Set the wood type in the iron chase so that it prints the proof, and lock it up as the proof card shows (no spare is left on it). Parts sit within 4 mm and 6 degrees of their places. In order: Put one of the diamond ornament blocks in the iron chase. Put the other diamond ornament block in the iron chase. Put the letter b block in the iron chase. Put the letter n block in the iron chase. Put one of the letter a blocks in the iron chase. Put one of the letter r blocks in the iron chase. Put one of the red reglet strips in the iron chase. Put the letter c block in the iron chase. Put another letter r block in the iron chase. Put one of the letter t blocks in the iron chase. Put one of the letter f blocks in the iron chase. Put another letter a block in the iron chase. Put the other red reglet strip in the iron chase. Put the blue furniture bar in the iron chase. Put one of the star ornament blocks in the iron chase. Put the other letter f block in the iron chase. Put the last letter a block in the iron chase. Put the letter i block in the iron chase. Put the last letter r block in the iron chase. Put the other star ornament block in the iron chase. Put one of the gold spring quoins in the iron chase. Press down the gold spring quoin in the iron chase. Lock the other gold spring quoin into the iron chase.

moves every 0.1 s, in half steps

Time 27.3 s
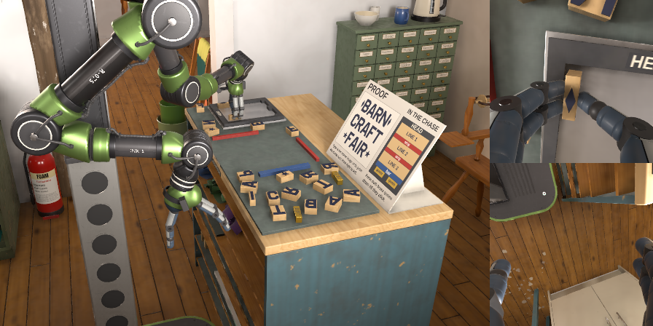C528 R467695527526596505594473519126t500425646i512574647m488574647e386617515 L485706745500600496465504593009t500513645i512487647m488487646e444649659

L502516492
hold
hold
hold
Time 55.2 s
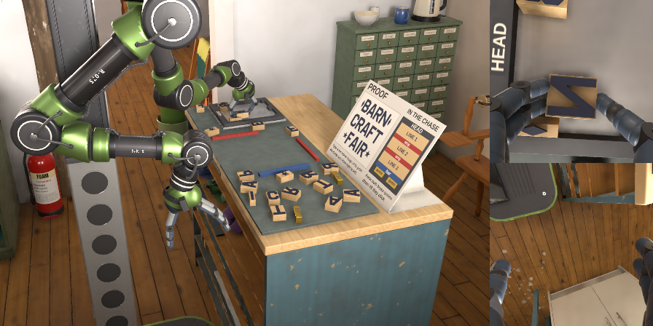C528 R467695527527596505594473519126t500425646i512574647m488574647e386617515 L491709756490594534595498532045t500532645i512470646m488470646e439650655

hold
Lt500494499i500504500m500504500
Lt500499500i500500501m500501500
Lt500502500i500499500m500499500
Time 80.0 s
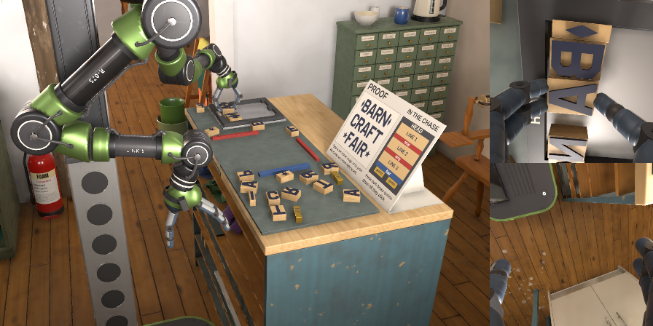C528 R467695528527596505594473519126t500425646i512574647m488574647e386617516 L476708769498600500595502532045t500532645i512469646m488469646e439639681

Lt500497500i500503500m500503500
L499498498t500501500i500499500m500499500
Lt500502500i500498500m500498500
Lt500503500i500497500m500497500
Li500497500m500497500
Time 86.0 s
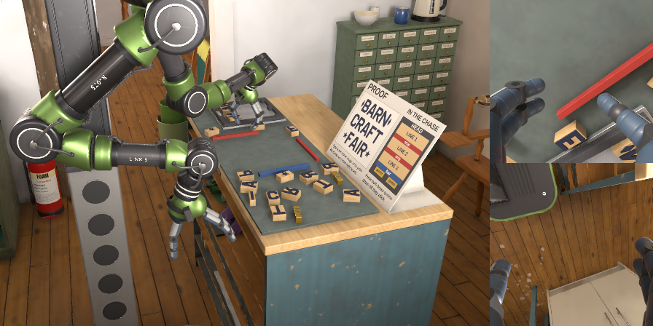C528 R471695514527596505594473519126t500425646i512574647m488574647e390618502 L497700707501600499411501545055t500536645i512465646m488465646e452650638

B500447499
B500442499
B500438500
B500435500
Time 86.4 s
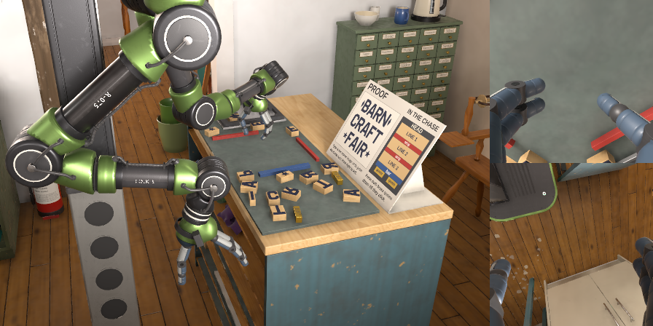C528 R479695489527596505594473519126t500425646i512574647m488574647e398618478 L505700683501600499411501545055t500536645i512465646m488465646e460649614

B500433500
B500431500
B500431499
B500432499
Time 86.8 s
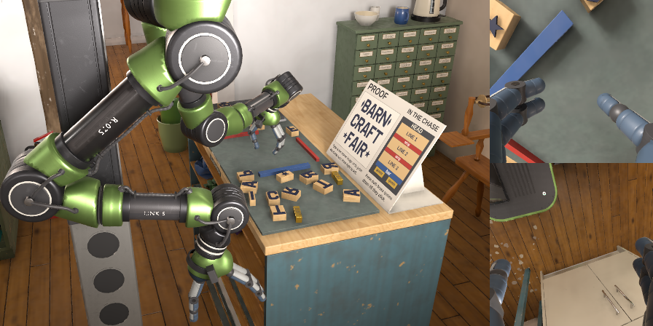C528 R488695460526596505594473518126t500425646i512574647m488574647e407617449 L515699654501600500411501546055t500536645i512465646m488465646e469649586

B500435500
B500438500
B500442500
B500447500
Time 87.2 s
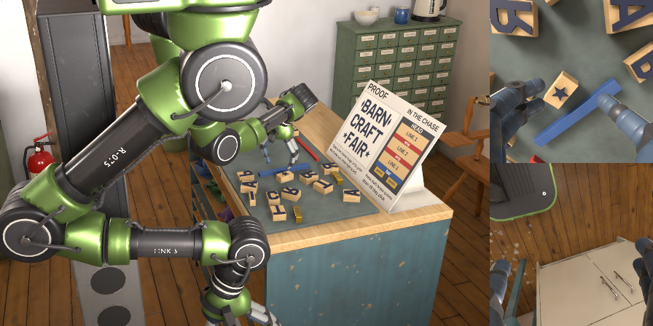C528 R497696434526596506595473518126t500425646i512574647m488574647e416617422 L524699627501600500411501546055t500536645i512465646m488465646e478649559

B500453500
B500460499
B500467499
B500475500
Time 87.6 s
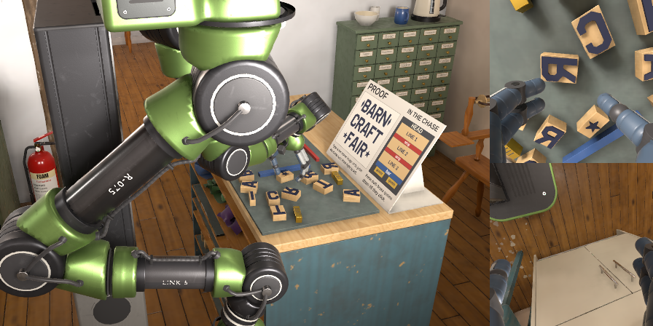C528 R503696416526596506595473518126t500425646i512574647m488574647e421617405 L530699610501600500411501546055t500536645i512465646m488465646e484649542

B500484500
B500493500
hold
hold
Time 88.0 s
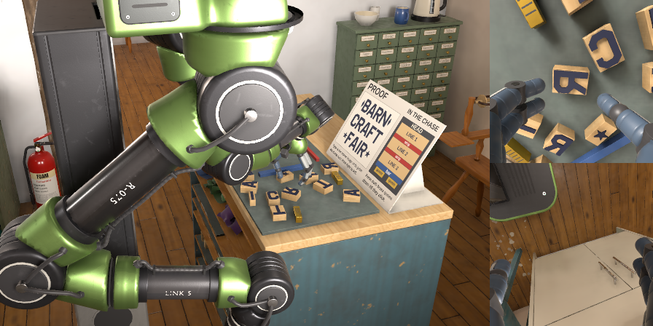C528 R504696412526596506595473518126t500425646i512574647m488574647e423617401 L531699606501600500411501546055t500536645i512465646m488465646e485649538

hold
hold
hold
hold
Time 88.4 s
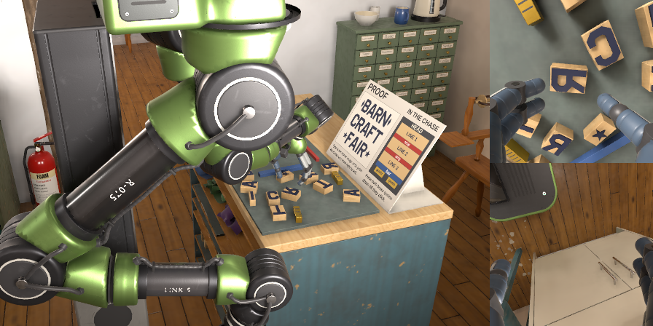C528 R504695413527596505595473518126t500425646i512574647m488574647e423617401 L531700606501600499411501546055t500536645i512465646m488465646e485649538

hold
hold
L500506500
L499512498
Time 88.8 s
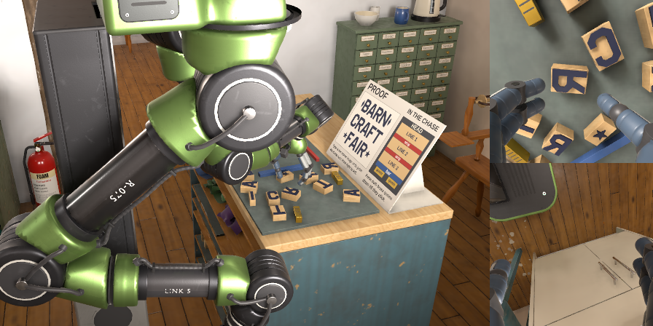C528 R504695412527596505595473518126t500425646i512574647m488574647e423617401 L531700606501600500411501546055t500536645i512465646m488465646e485649538

L501510497
hold
hold
L499500498
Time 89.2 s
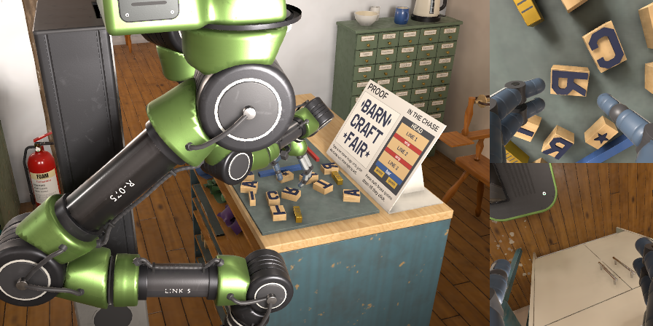C528 R504695412527596505595473518126t500425646i512574647m488574647e423617401 L531701606501600500411501546055t500536645i512465646m488465646e485649538

hold
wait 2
L502514496t500502500i500498500m500498500
L504530495500498500500
L504540495
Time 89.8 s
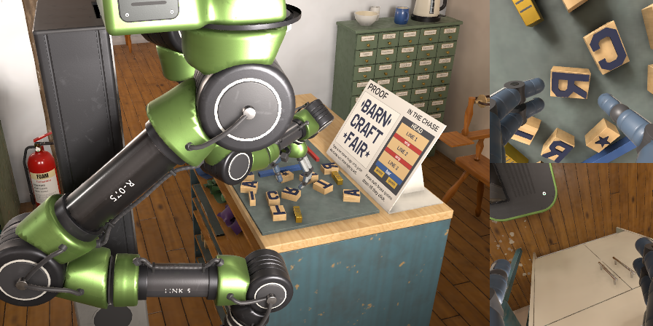C528 R504695412527596505595473518126t500425646i512574647m488574647e423617401 L531703606501600499411501545057t500538645i512464646m488464646e485649538

L501540497
L499534498
L499526498
L499516498
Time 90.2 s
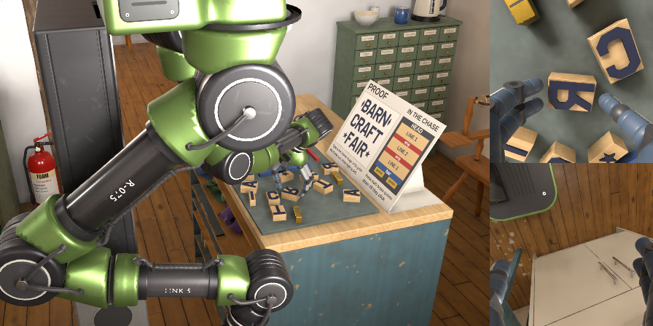C528 R504695412526596505595473518126t500425646i512574647m488574647e423617401 L531710606501600499411501545058t500538645i512463646m488463646e485649538

L499508498
L499504498
hold
hold
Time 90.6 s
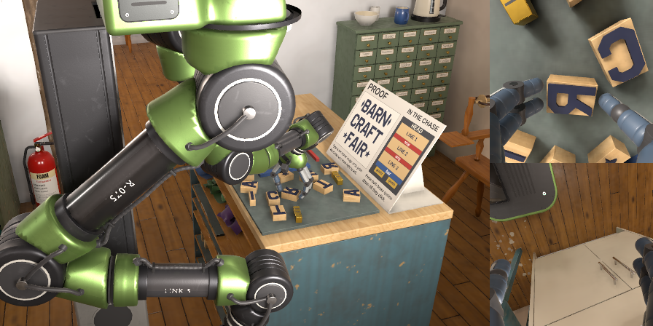C528 R504695412527596505595473518126t500425646i512574647m488574647e423617401 L531711606501600499411501545058t500538645i512463646m488463646e485649538

hold
Lt500496500i500504500m500504500
Lt500495500i500505500m500505500
Lt500495500
Lt500495500i500505500m500505500
Lt500495500i500505500m500505500
Lt500499500i500500501m500500501
Lt500495499i500503500m500503500
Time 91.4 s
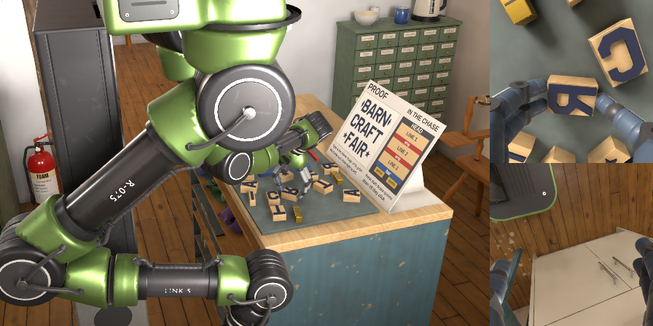C528 R504695412527596505595473518126t500425646i512574647m488574647e423617401 L531711606501600499411501545048t500533646i512468647m488468647e485649538

Lt500491498i500506499m500506499
L500498500t500489497i500509498m500509498
L500490500
L500480500t500489498i500510498m500510498
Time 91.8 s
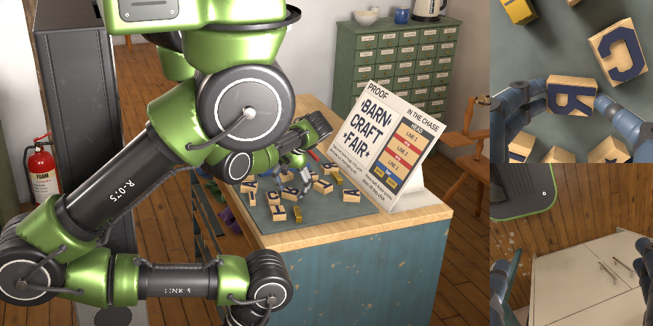C528 R504695412527596505595473518126t500425646i512574647m488574647e423617401 L531711606501600499411501545046t500531645i512468647m488468647e485649538

L499462498
L499448498
L498446501505500497500
L498452504510500493500
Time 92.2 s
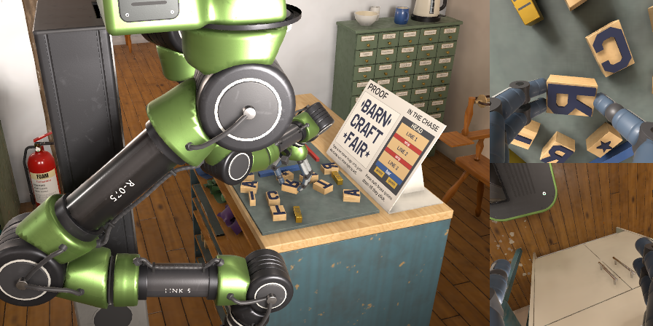C528 R504695412526596505595473518126t500425646i512574647m488574647e423617401 L531704606501600500411501545045t500531645i512469647m488469647e485650537

L494460509514500493500
L489464517516500492500
L487464528519500490500
L486464533523498487500
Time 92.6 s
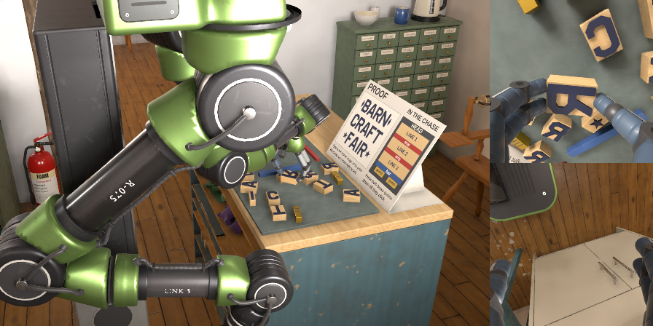C528 R504695412526596505595473518126t500425646i512574647m488574647e423617401 L530698608505600508411501545045t500531645i512469647m488469647e482651535

L485464536524492486500
L484464537523484485500
L484468537523468480500
L484472537521452477500
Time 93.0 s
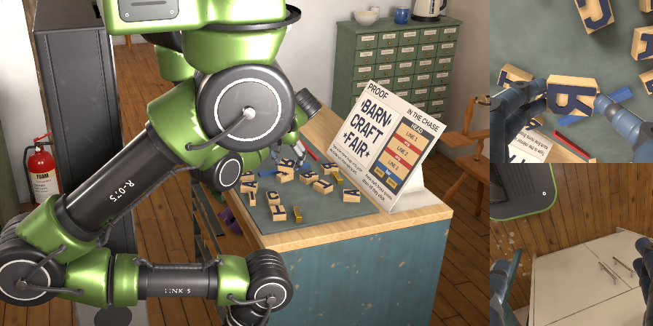C528 R504695412527596505595473518126t500425646i512574647m488574647e423617401 L528691616514596524407504537045t500531645i512469647m488469647e479652533

L485478536519432466500
L488480537517416457500
L485484536514408448500
L484484537512406442500
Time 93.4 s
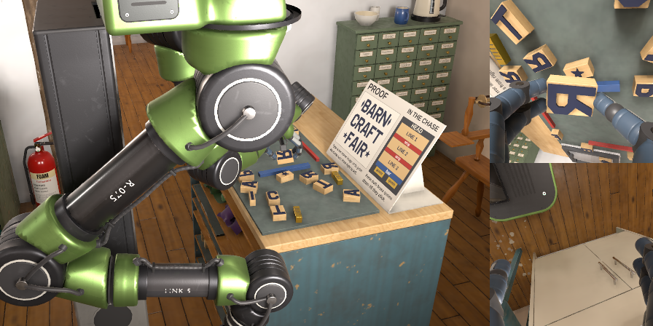C528 R504695412527596505595473518126t500425646i512574647m488574647e423617401 L526688623521589542403525495045t500531645i512469647m488469647e478651535

L482486538510408438500
L482486538504410437500
L483490540496412440500
L484492542488414441500
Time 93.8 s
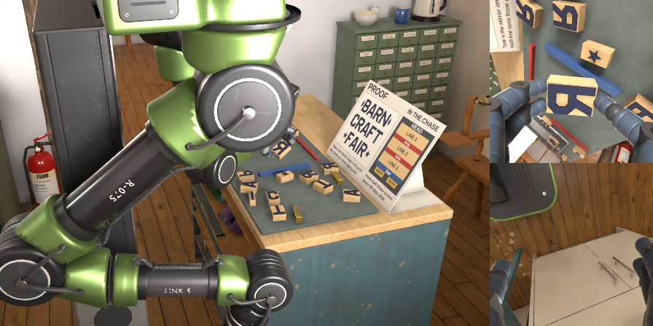C528 R504695412527596505595473518126t500425646i512574647m488574647e423617401 L523686630524578557433556451045t500531645i512469647m488469647e476651536

L484494542480414444500
L484496542476414446500
L485498543468414452500
L484504542461414456500
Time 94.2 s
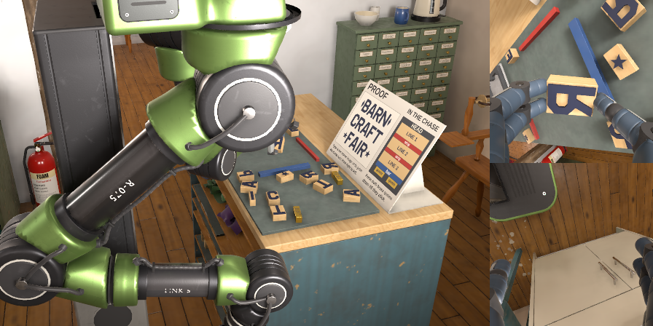C528 R504695413527596505595473518126t500425646i512574647m488574647e423617401 L521685638520579558486561422045t500531645i512469647m488469647e476650543

L484506542459412460500
L486508540460410464500
L487508542460408469500
L487508542461406470500
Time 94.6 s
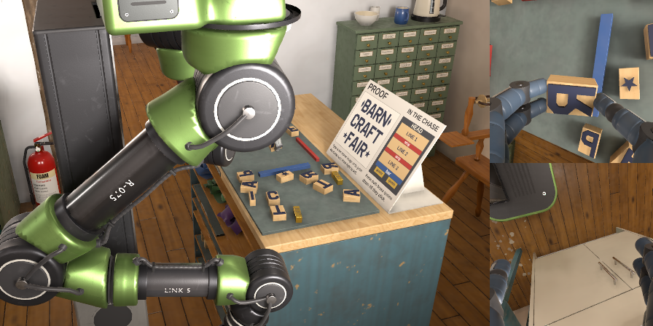C528 R504695413527596505595473518126t500425646i512574647m488574647e423617401 L518687645510588546542538417045t500531645i512469647m488469647e477646554

L486510540467404472500
L486514540472402473500
L486518540476400475500
L486520540478400478500
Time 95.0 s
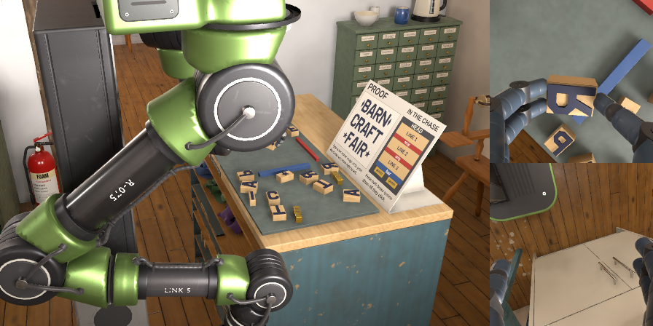C528 R504695413527596505595473518126t500425646i512574647m488574647e423617401 L516690652502595532586515450045t500531645i512469647m488469647e476643560

L488522539482398480500
L488522539488400482500
L490522535490412485500
L491522530491426489500
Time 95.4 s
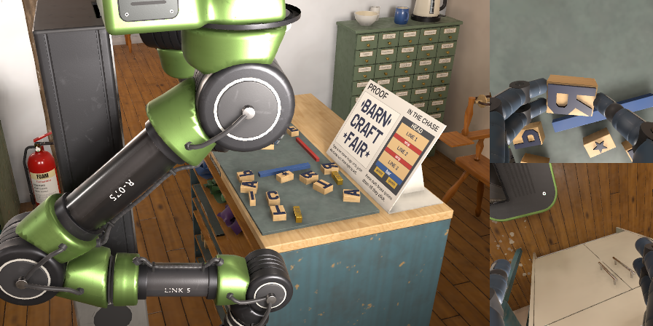C528 R504695413527596505595473518126t500425646i512574647m488574647e423618401 L514694658497597523600503499045t500531645i512469647m488469647e475642563

L494522520494446494500
L496520512496464498500
L499514506497482499500
hold
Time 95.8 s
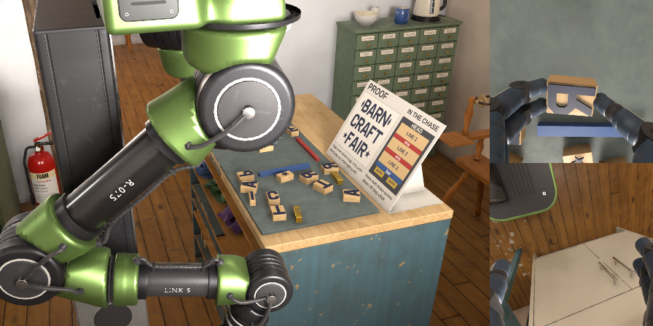C528 R504695413527596505595473518126t500425646i512574647m488574647e423618401 L513698662494599516595500530045t500531645i512469647m488469647e476640564

hold
hold
hold
B500502500
B500507500
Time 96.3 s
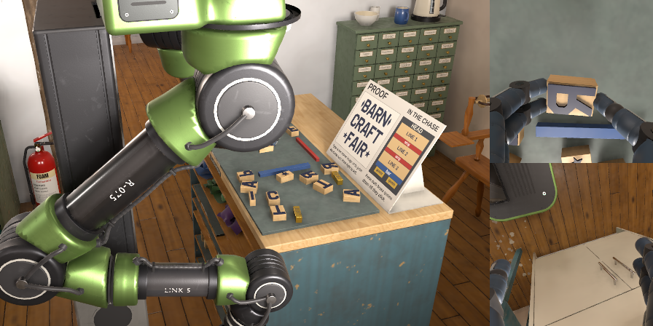C528 R504696413526596505595473518126t500425646i512574647m488574647e422618401 L513698662494599516595501531045t500531645i512469647m488469647e476640565

B500515500
L497500502 B500523500
B501530500
B501536500
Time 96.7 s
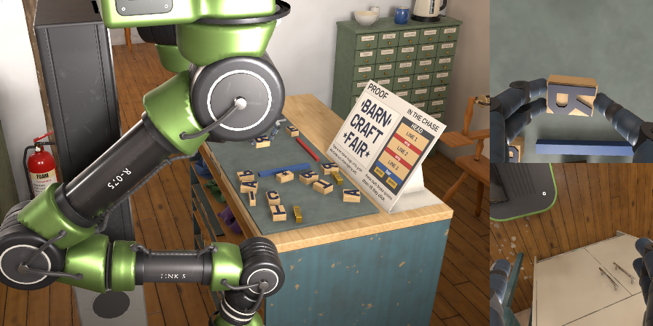C528 R500696423526596506595473518126t500425646i512574647m488574647e420617410 L509698673494598516595501531045t500531645i512469647m488469647e473640574

B500543499
B500548499
B501552500
B501555500
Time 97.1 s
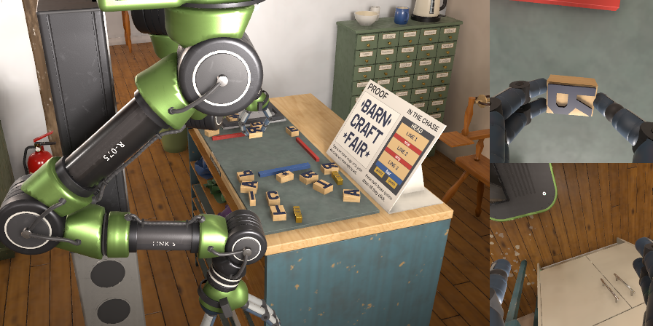C528 R494695444527596505595473518126t500425646i512574647m488574647e414617430 L503698694494599516595501531045t500531645i512469647m488469647e467640593

B501558499
B501560499
B501560500
B500560500
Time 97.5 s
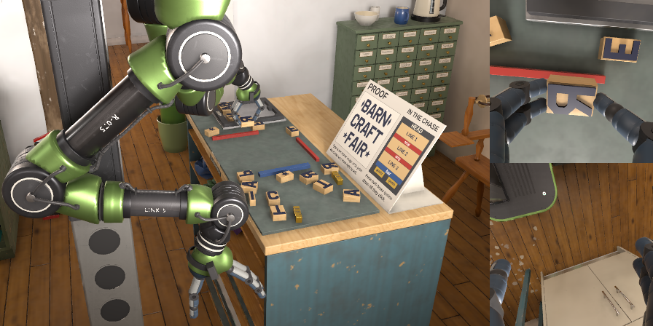C528 R486695470527596505595473518126t500425646i512574647m488574647e406617455 L496699719494599516595501531045t500531645i512469647m488469647e460640618

B500558500
B501555499
B501552499
B500548500
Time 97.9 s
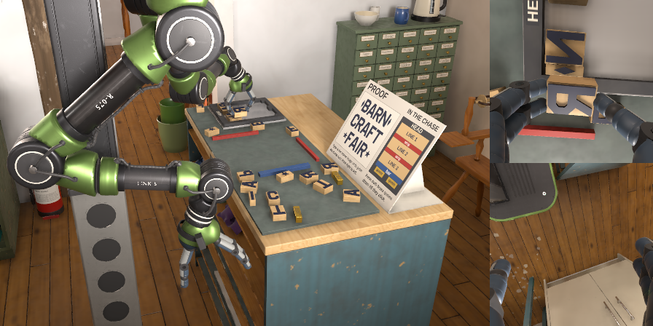C528 R479695493527596505595473518126t500425646i512574647m488574647e399618479 L489698742494599516595501530045t500531645i512469647m488469647e453640642

B500542500
B501536500
B501530500
B500522500
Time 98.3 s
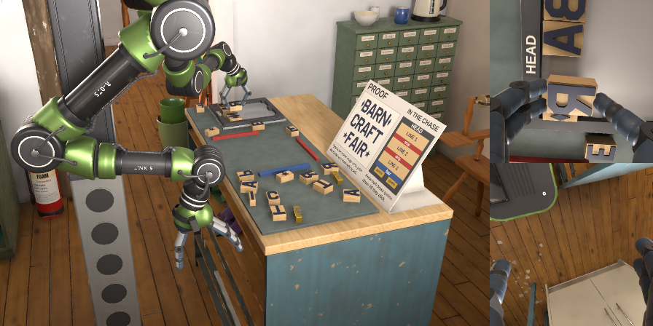C528 R475695508527596505595473518126t500425646i512574647m488574647e394618495 L485699757494599516595501530045t500531645i512469647m488469647e448641657

B500514499
B500507500
hold
hold
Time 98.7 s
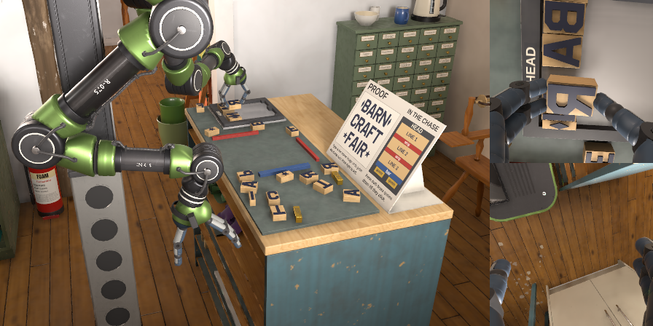C528 R474695510527596505595473518126t500425646i512574647m488574647e393618499 L484698759494599516595501530045t500531645i512469647m488469647e447641661

hold
hold
hold
hold
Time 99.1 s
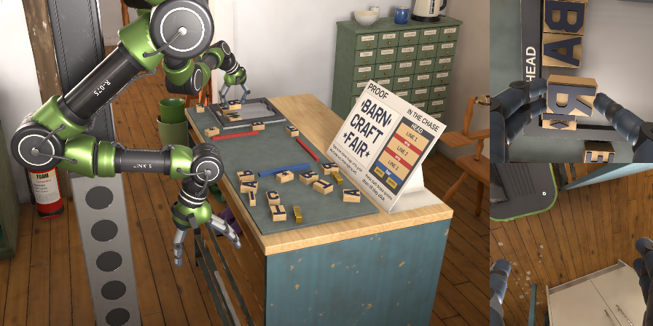C528 R474695510527596505595473518126t500425646i512574647m488574647e393617498 L484698759494599516595501531045t500531645i512469647m488469647e447640662

hold
hold
hold
hold
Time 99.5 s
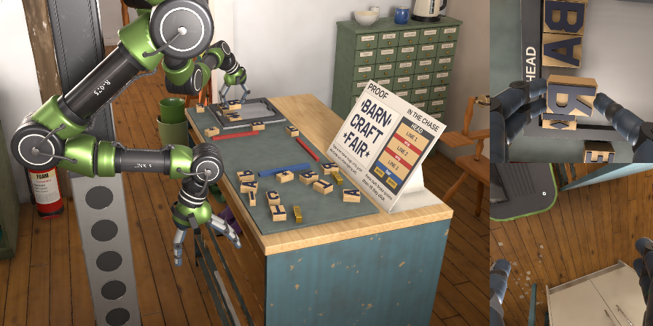C528 R474695509527596505595473518126t500425646i512574647m488574647e393618498 L484698759494599516595501530045t500531645i512469647m488469647e447640661

hold
L499504498
L499510498
hold
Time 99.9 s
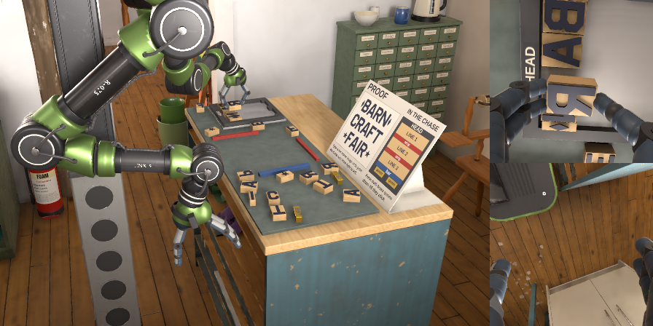C528 R474695510527596505595473518126t500425646i512574647m488574647e393618498 L484699759494599516595501531045t500531645i512469647m488469647e447640661

L501504497
hold
hold
hold
L494500502488500496500
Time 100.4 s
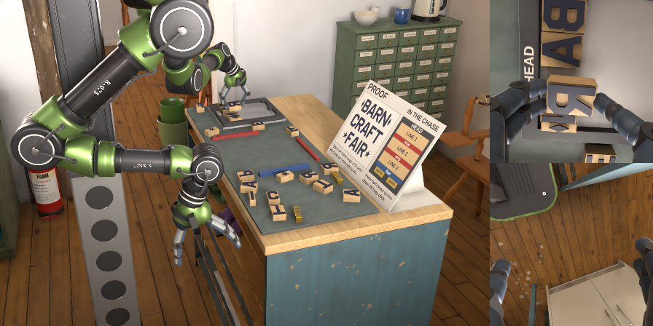C528 R474695510527596505595473518126t500425646i512574647m488574647e393618498 L484700759494599516595501530045t500531645i512469647m488469647e447640662

L486500504476498492500
L481500508467498490500
L479500509463498488500
L481500510462498489500
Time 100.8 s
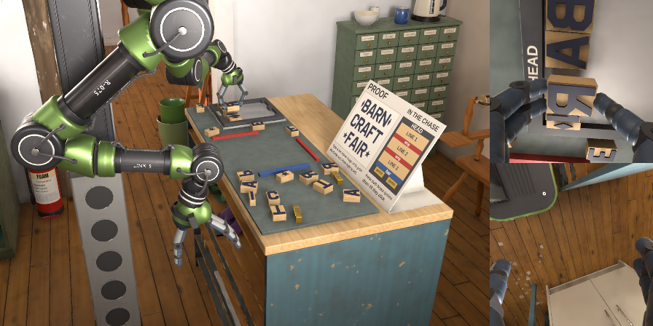C528 R474695510527596505595473518126t500425646i512574647m488574647e393617498 L482701760499600500595501531045t500531645i512469647m488469647e447634671

L481500510465498490500
L486502504476500492500
L493506500
L498512497496500498500
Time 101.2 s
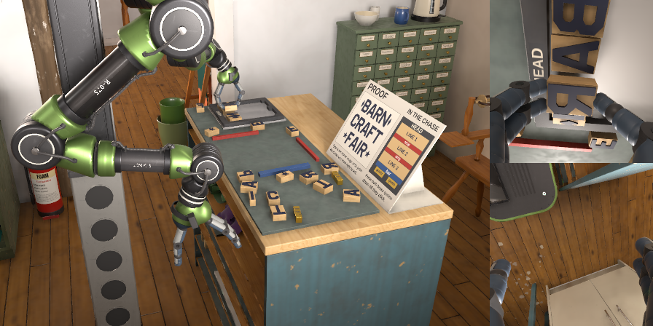C528 R474695510527596505595473518126t500425646i512574647m488574647e393618499 L479702761504599483595501531045t500531645i512469647m488469647e446623682

L498514497
L497510502
L496506505
hold
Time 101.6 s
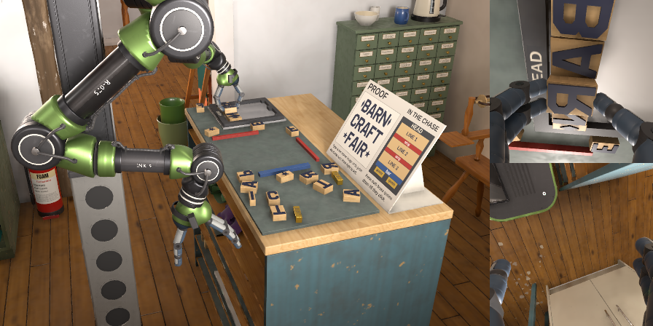C528 R474695510527596505595473518126t500425646i512574647m488574647e393618499 L479704761504598483595501532045t500531645i512469647m488469647e446621685

L499500503503500501500
L501502497513500506500
L504508492524500508500
L503514491528500510500
